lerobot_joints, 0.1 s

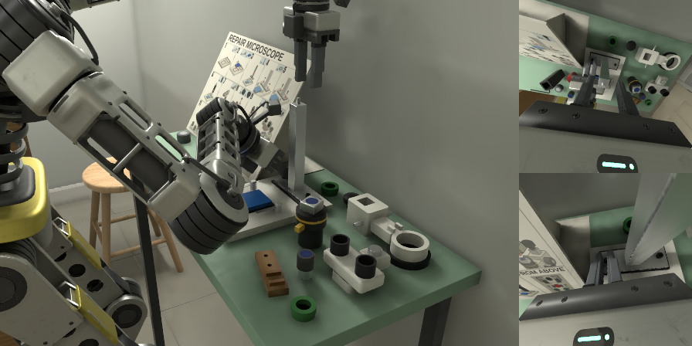R joints 38 26 -69 109 4 -77 63, 480 -48 45, 71 10 -70, 16 -99 2, 8. L joints 103 -13 -96 44 -75 93 -119, 505 -91 251, 0 0 -100, 8 -100 0, 40. Torso joints 404. Base. Camera 78 -847 484, 36 82 -44, 92 -40 -1
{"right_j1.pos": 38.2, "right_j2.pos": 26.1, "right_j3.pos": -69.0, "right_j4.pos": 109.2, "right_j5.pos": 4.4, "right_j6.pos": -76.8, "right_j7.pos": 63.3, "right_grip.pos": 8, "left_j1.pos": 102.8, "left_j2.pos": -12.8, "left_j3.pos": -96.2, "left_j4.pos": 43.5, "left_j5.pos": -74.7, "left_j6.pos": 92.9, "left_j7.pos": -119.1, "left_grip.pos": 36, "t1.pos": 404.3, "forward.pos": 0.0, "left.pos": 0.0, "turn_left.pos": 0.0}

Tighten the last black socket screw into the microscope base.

{"right_j1.pos": 37.5, "right_j2.pos": 21.2, "right_j3.pos": -69.0, "right_j4.pos": 106.7, "right_j5.pos": -0.7, "right_j6.pos": -84.9, "right_j7.pos": 70.7, "right_grip.pos": 0, "left_j1.pos": 102.8, "left_j2.pos": -12.8, "left_j3.pos": -96.2, "left_j4.pos": 43.7, "left_j5.pos": -74.8, "left_j6.pos": 92.9, "left_j7.pos": -119.1, "left_grip.pos": 36, "t1.pos": 405.0, "forward.pos": -0.2, "left.pos": -0.1, "turn_left.pos": 0.0}
